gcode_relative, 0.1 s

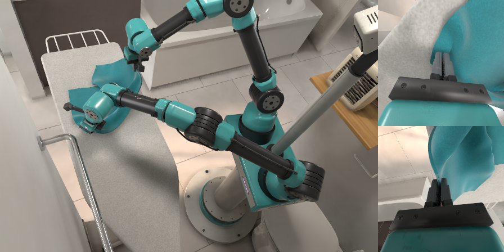R 588 -419 1003, 1 0 -100, 97 22 1, 6. L 802 -192 901, 24 -18 -95, -58 -81 1, 3. Camera 737 456 1939, -28 -48 -83, -96 22 19

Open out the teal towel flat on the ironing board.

T1 G91 G1 X0.5 Y-1.8 Z4.5 A0.0 B0.0 C0.0 S5.8
T2 G91 G1 X-2.9 Y0.7 Z9.3 A-0.8 B0.2 C3.6 S0.0
